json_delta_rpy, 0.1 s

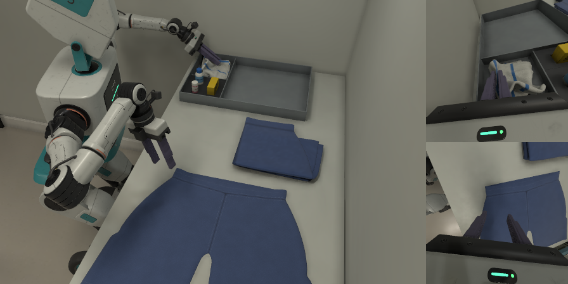R 354 -272 142, 25 -6 -97, 82 -52 25, 59. L 504 495 39, 78 -13 -61, -21 -97 -6, 8. Base. Camera 540 -1089 1009, -3 72 -69, 100 4 1

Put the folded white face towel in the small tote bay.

{"left": {"position": {"x": 0.5, "y": 1.4, "z": -1.3}, "rotation": {"roll": -0.8, "pitch": 0.2, "yaw": 0.0}, "grip": 0.05}}
